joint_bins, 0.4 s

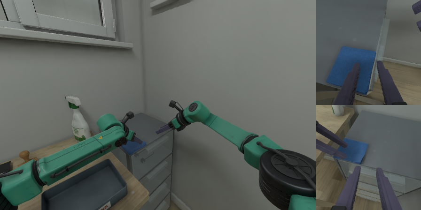R joints 100 21 -109 38 -34 53 -54, 685 -26 992, 43 63 -64, 83 -56 0, 32. L joints 87 38 -82 88 70 -57 -153, 669 98 939, 60 -31 -74, -46 -89 0, 35. Torso joints 649. Camera 148 -2 1322, 94 -2 -34, -2 -100 0

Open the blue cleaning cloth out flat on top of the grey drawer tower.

128 128 128 127 128 128 128 102 121 131 124 129 122 137 130 111 128
